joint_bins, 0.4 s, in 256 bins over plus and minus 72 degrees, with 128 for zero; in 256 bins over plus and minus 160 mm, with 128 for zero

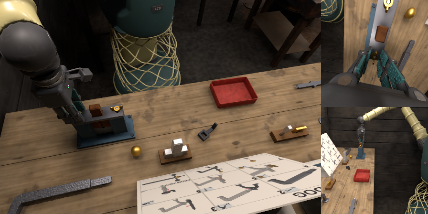R joints 160 33 0 98 -35 -63 -68, 695 -491 147, 0 0 -100, 95 -30 0, 26. Torso joints 430. Base. Camera 1058 -406 629, -48 25 -84, 43 90 1

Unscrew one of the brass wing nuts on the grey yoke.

128 109 111 127 155 135 195 59 128 128 128 128
